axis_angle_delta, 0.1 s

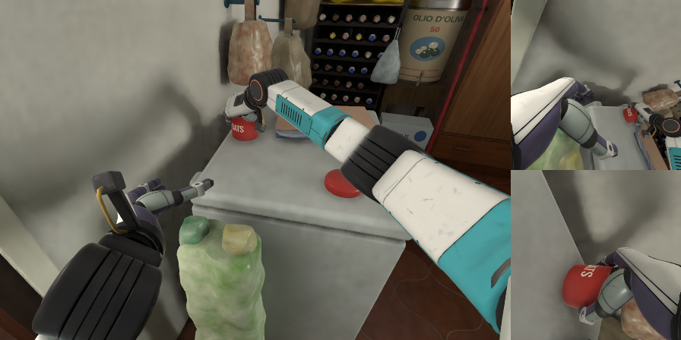R 818 -315 47, 47 -44 -77, 68 73 -1, 78, tips 15 2 122, 21 96 121, 4 96 123, -13 104 120, -28 93 103. L 494 -62 127, 57 -80 -17, -73 -59 34, 93, tips 15 10 122, 21 -103 119, 4 -105 123, -13 -106 119, -28 -101 98. Camera 148 -37 393, 73 -34 -59, -43 -90 0

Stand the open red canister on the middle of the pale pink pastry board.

right position: 0.0 -0.2 1.7; rotation: 0.65 -0.26 -0.71 0.7; gripper: 6.4; thumb: 0.0 1.4 0.0; index: 0.0 -0.4 0.1; middle: 0.1 -0.6 0.0; ring: 0.0 -0.2 0.1; little: 0.0 0.0 0.0
left position: 0.0 0.0 0.0
